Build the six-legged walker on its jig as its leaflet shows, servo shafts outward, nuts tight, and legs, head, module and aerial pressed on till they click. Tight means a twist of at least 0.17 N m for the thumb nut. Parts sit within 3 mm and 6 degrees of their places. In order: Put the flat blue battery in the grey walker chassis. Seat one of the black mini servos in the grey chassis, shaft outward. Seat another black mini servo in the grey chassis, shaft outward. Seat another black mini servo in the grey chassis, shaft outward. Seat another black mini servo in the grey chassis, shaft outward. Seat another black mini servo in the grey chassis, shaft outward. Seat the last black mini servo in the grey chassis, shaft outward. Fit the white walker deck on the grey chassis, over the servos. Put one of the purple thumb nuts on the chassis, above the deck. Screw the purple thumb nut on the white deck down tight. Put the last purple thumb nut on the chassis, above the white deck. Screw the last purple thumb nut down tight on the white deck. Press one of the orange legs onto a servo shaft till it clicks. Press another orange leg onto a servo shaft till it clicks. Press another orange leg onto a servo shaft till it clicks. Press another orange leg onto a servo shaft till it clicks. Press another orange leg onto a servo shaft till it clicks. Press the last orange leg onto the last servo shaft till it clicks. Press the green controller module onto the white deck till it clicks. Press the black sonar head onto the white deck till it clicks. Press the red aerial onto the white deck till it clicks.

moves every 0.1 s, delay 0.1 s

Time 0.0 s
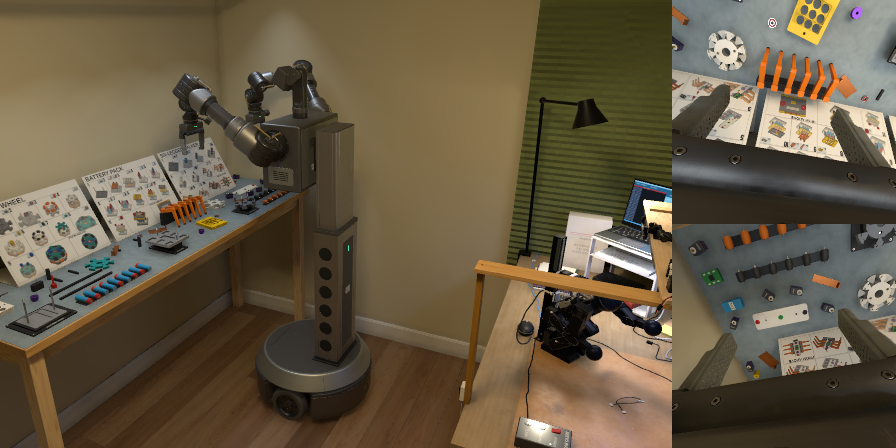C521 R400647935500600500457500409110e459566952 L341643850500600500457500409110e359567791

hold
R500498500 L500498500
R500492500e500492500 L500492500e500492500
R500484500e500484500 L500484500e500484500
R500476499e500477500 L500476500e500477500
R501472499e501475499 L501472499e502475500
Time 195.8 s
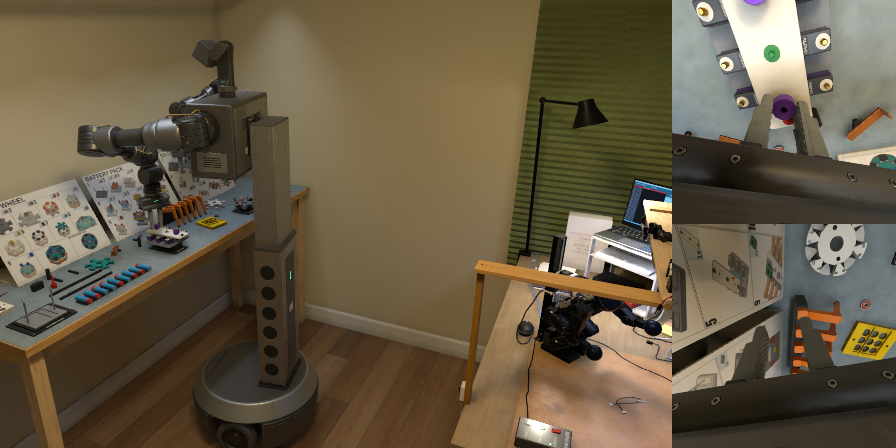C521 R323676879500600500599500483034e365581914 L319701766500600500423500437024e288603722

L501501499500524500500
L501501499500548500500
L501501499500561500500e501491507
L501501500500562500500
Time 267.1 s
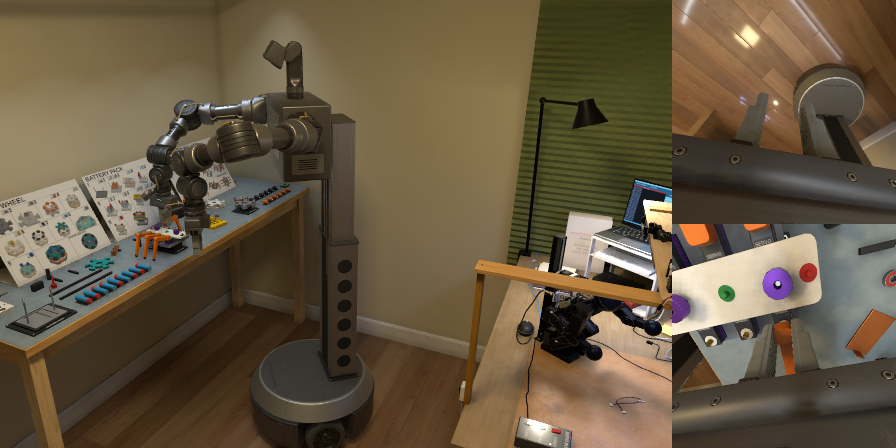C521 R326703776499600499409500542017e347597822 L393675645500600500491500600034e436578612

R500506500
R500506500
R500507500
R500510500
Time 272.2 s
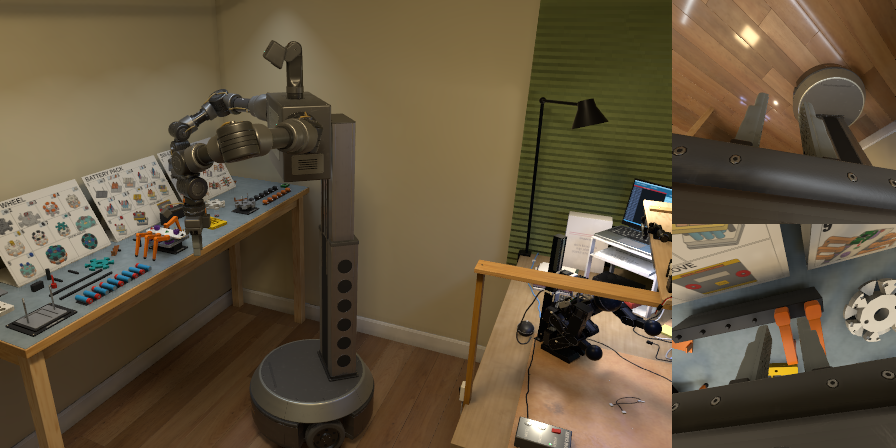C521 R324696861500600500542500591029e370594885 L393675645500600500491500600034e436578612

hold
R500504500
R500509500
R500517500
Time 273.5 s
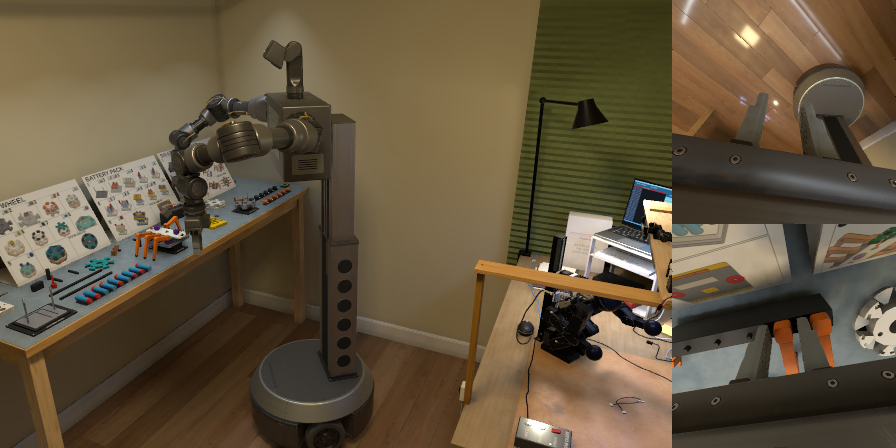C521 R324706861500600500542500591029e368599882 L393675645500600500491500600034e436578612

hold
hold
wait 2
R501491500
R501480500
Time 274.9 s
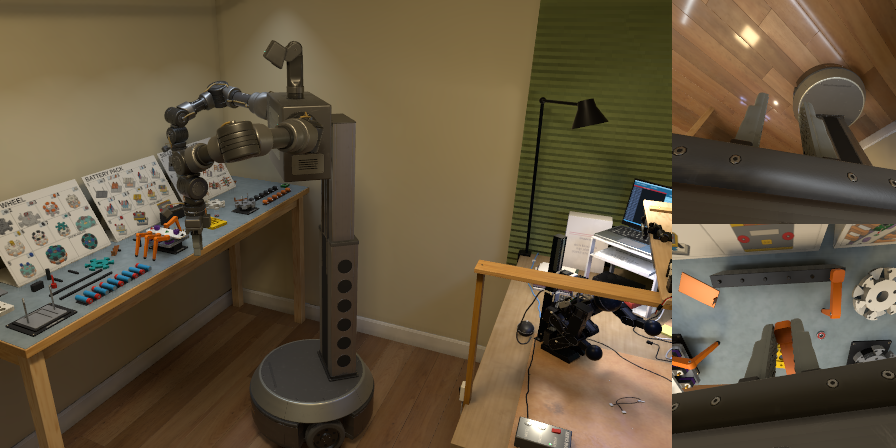C521 R326677843499600500520500598017e367583881 L393675645500600500491500600034e436578612

R509500430500458500500
R510500431499456500500
R510500432499456500500e477492448
R510500430499457500500e479493443
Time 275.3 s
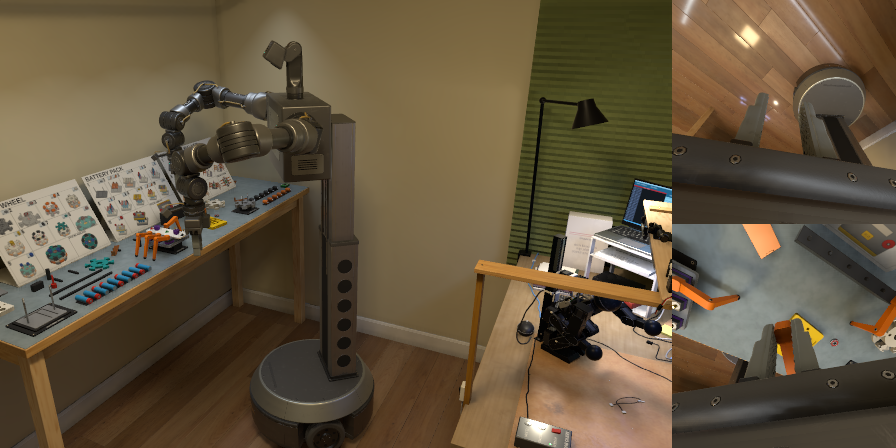C521 R330677815499600500463499593017e356581863 L393675645500600500491500600034e436578612

R510500431500461500500e482495440
R510503431500465500500
R509514437500472500500
R507528446500480500500
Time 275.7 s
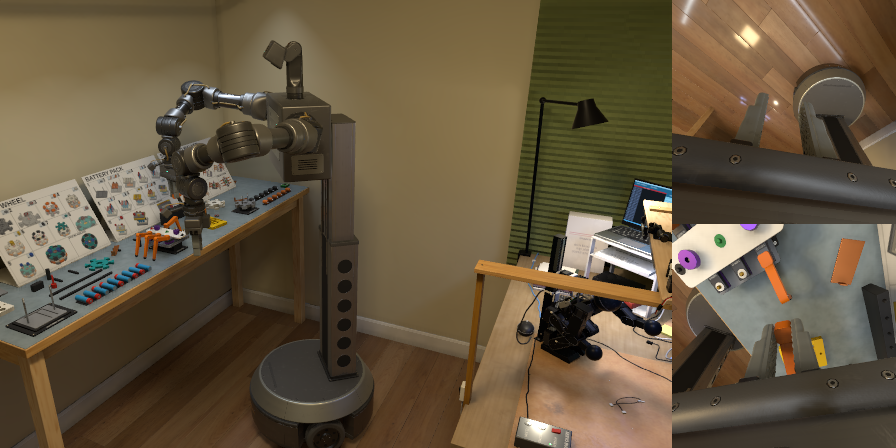C521 R334678784500600500416500554017e348581833 L393675645500600500491500600034e436578612

R504544466499489500500
R501553485
R500545499
R500530502
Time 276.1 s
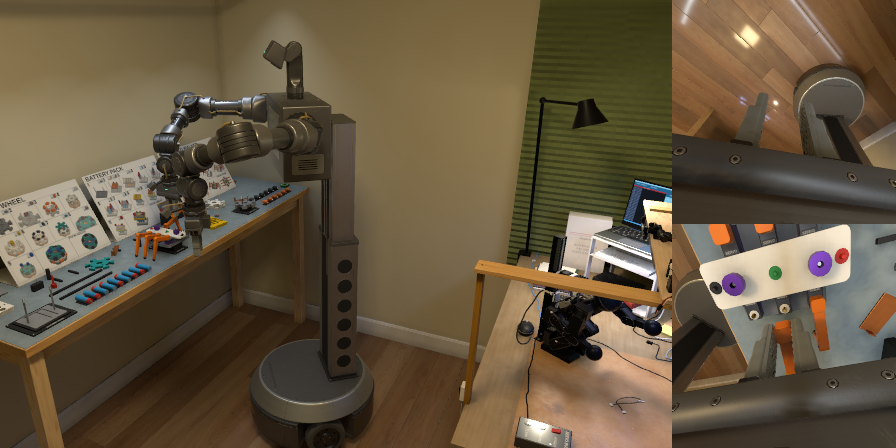C521 R336693771500600500409500541017e347591822 L393675645500600500491500600034e436578612

R500514502500501501500
hold
hold
hold
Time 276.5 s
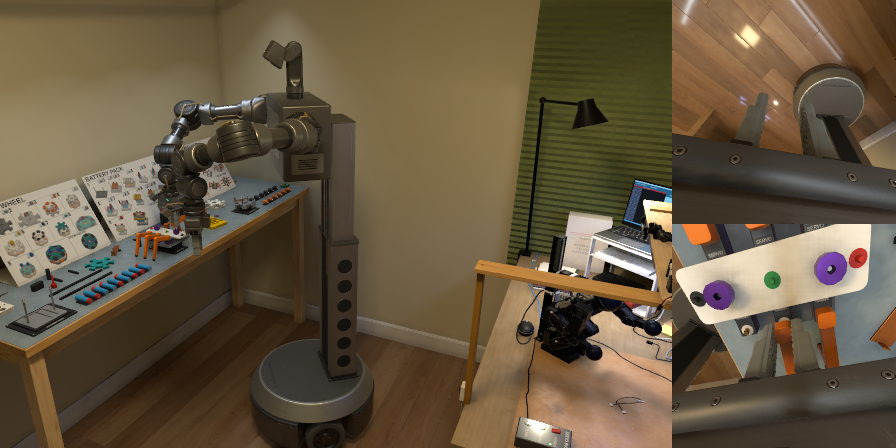C521 R336701771500600500409500542017e347597821 L393675645500600500491500600034e436578612

hold
R499500502
hold
hold
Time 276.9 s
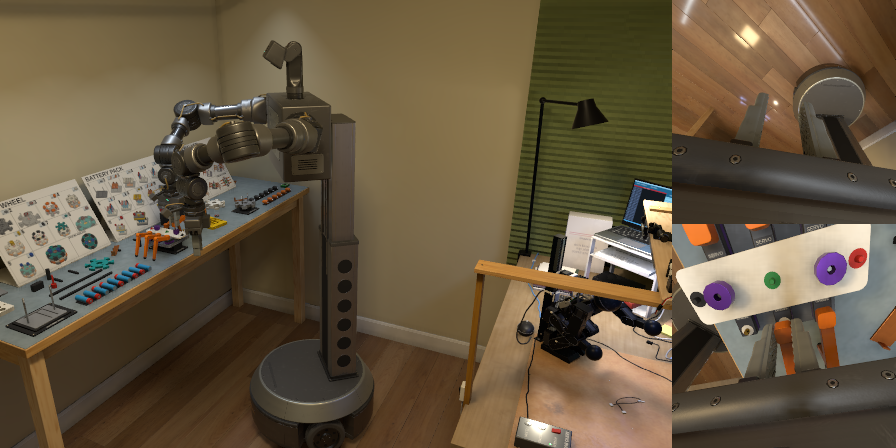C521 R336701771500600500409500542017e347597821 L393675645500600500491500600034e436578612

R500501500499500500500
R500503500
R500505500
R500505500
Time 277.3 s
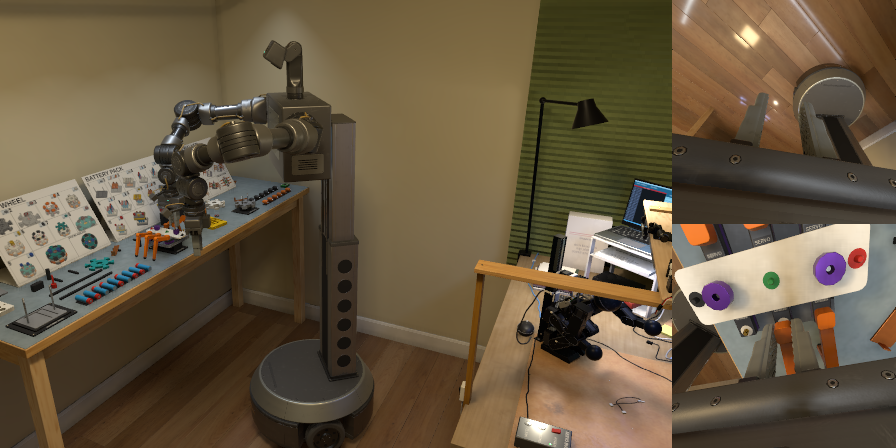C521 R336702771500600499409500542017e347597822 L393675645500600500491500600034e436578612

R500506500
R500506500
R500506500
R500506500
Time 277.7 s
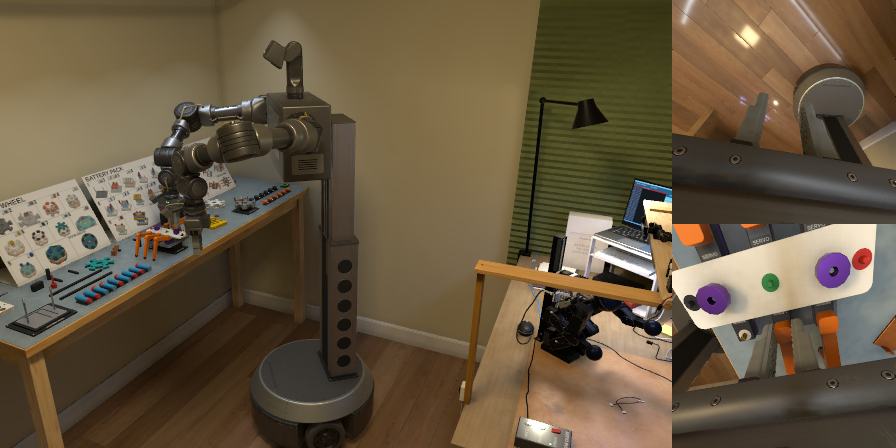C521 R336704771500600499409500542017e347599821 L393675645500600500491500600034e436578612

R500508500
R500510500500500500500
R500510500
R500508500
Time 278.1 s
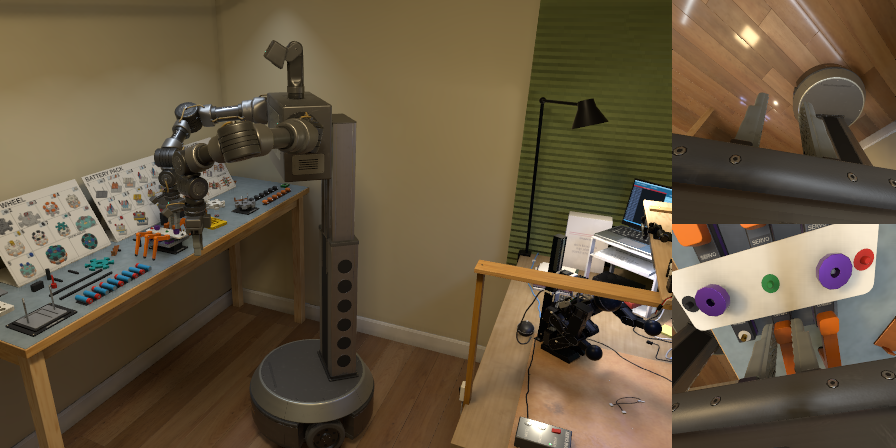C521 R336704771499600499409500542017e347600821 L393674645500600500491500600034e436578612

R500507500
R500504500
R500502500
R500500500
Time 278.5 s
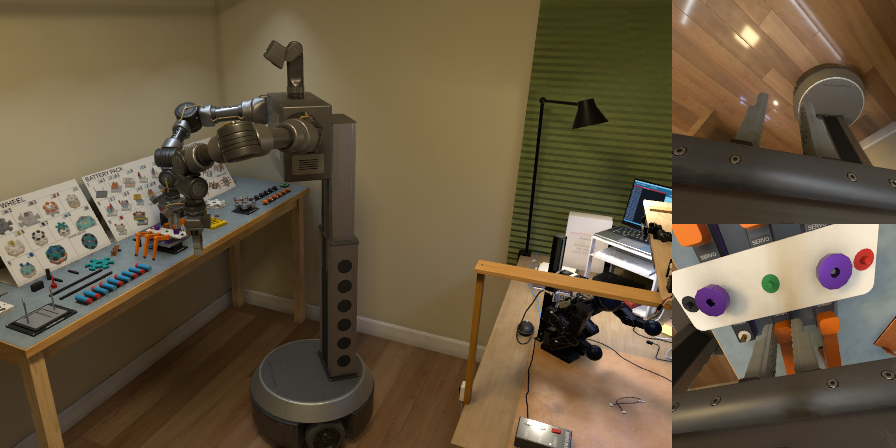C521 R336704771499600499409500542017e347599821 L393675645500600500491500600034e436578612

R500499500
hold
hold
R500499500499500500512
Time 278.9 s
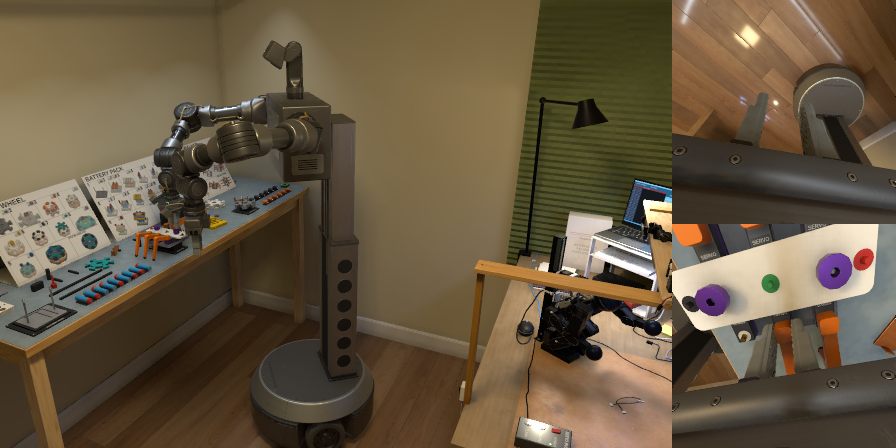C521 R336704771499600500409500542017e347599820 L393675645500600500490500600034e436578612

hold
hold
hold
hold
hold
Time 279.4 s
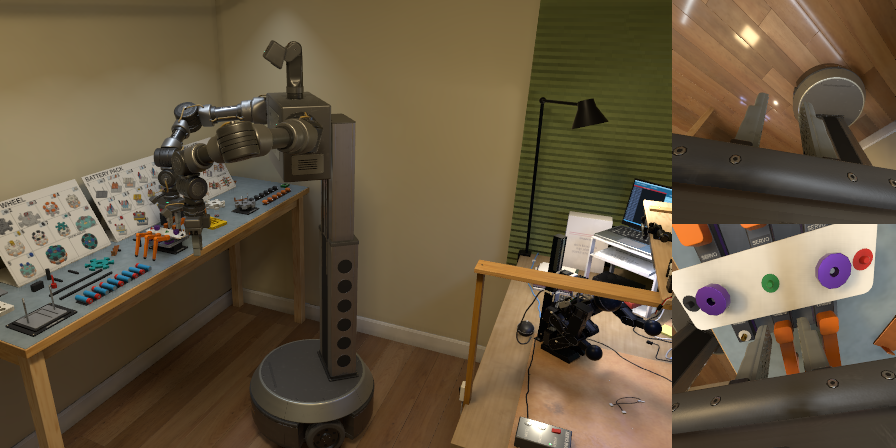C521 R336704771499600499409500542029e347599821 L393675645500600500491500600034e436578612

hold
hold
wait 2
R500491501e499490499
R500481502
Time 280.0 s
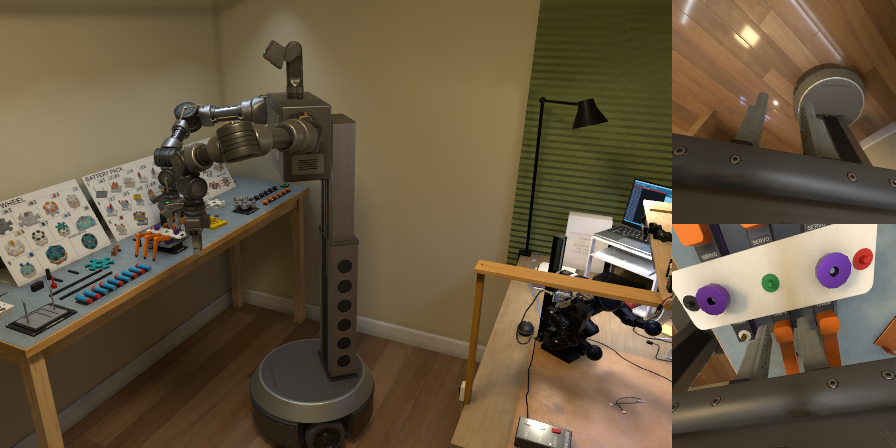C521 R336703772500600499409500542029e347598821 L393675645500600500491500600034e436578612

R499465507500503500500
R499457517500508500500
R497463536500515500500
R496479555501522500500
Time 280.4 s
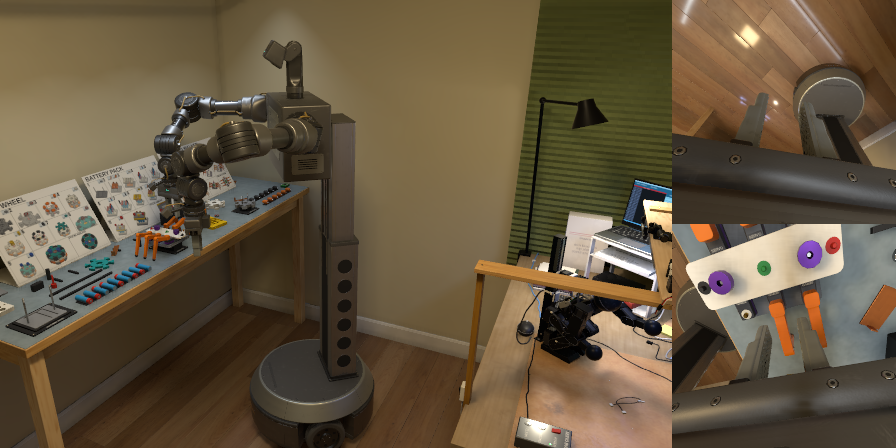C521 R335689776499600499413500549029e347590826 L393675645500600500491500600034e436578612

R495494566501528499500
R494501567500532499500
R495504567500534499500e517502556
R495504566500536500500
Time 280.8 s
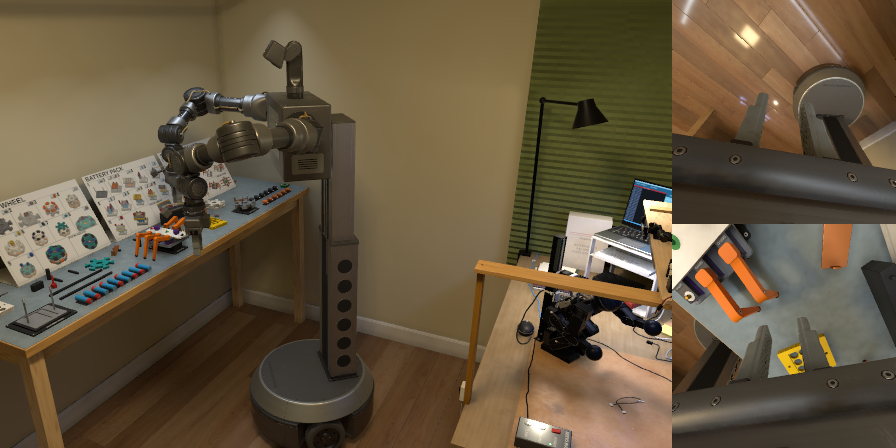C521 R333687802499600499439500579029e351587849 L393675646500600500491500600034e436578612

R495504566500537500500
R495504566500537500500
R495504567501536499500
R495504567501535499500
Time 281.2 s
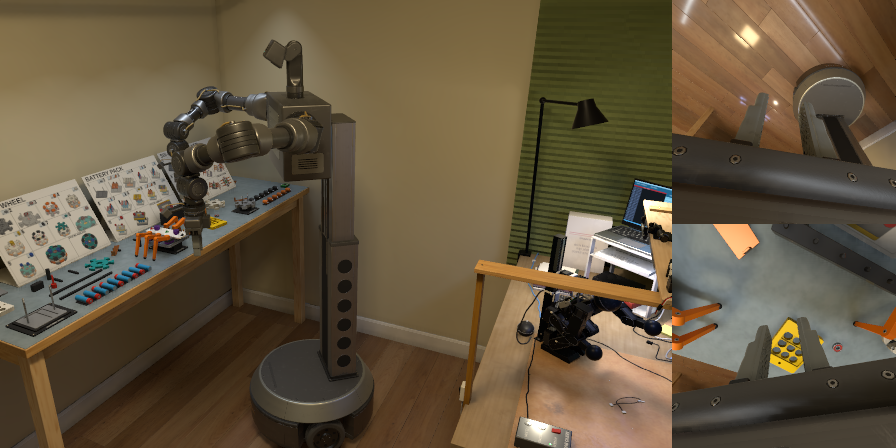C521 R331688828499600499486501599029e360589871 L393675645500600500490500600034e436578612

R494505567500533500500
R494505565500529500500e525502530
R495507563500524500500
R496509556501518500500
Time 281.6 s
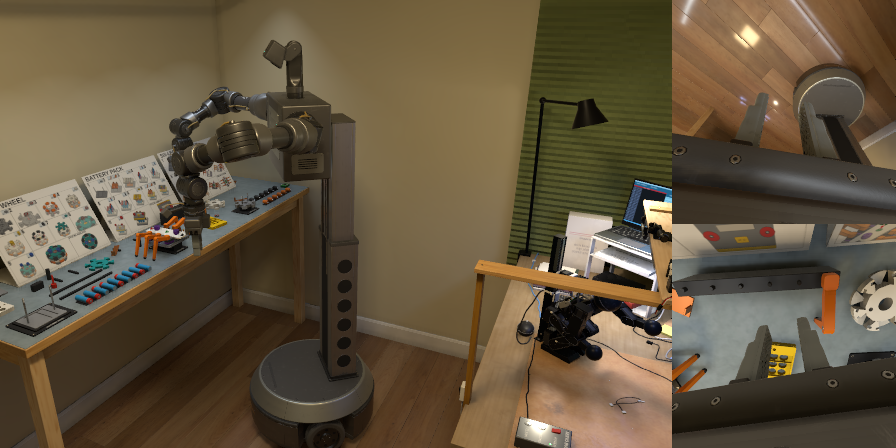C521 R328691859500600499534501594029e373591888 L393675645500600500491500600034e436578612

R497513539501510500500
R498514520
R499510506
hold
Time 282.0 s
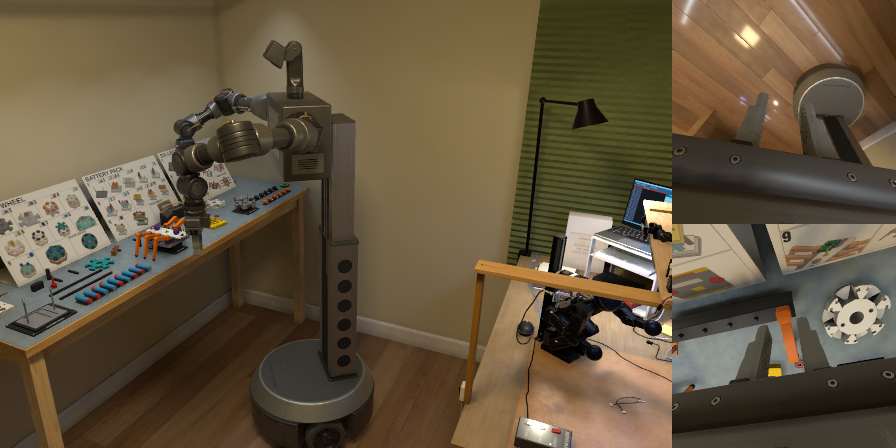C521 R327696870500600500542500591029e375594890 L393675645500600500491500600034e436578612

hold
hold
R501504500
R500510500
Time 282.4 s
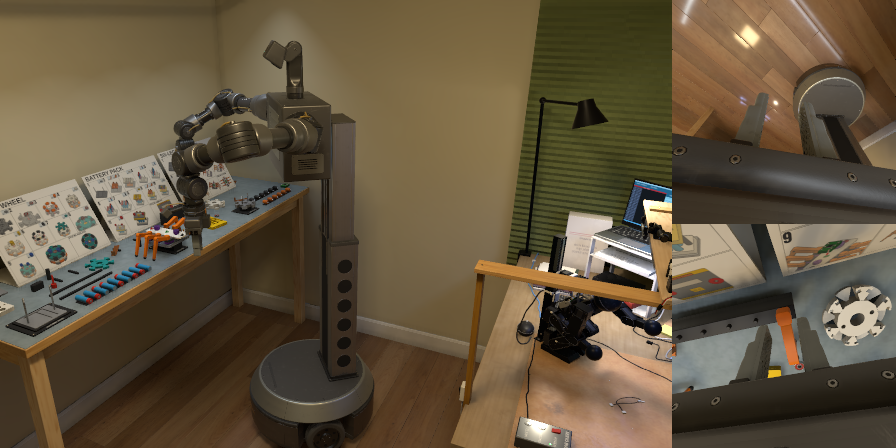C521 R327696869500600500542500591029e375594890 L393675645500600500491500600034e436578612

R500517500
R500521500
R501519500
R500513500
